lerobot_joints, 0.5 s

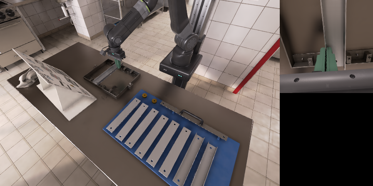R joints 29 37 87 1 56 -28, 457 -289 969, 0 1 -100, -1 -100 -1, 1. Torso joints 480. Base. Camera 923 223 1510, -51 -37 -78, -57 82 -2
{"j1.pos": 28.7, "j2.pos": 36.5, "j3.pos": 87.3, "j4.pos": 0.8, "j5.pos": 56.3, "j6.pos": -28.4, "grip.pos": 1, "t1.pos": 480.0, "forward.pos": 0.0, "left.pos": 0.0, "turn_left.pos": 0.0}

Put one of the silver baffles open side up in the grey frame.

{"j1.pos": 41.1, "j2.pos": 43.3, "j3.pos": 76.5, "j4.pos": 0.4, "j5.pos": 60.1, "j6.pos": -41.1, "grip.pos": 0, "t1.pos": 480.0, "forward.pos": 0.2, "left.pos": 0.1, "turn_left.pos": 0.0}
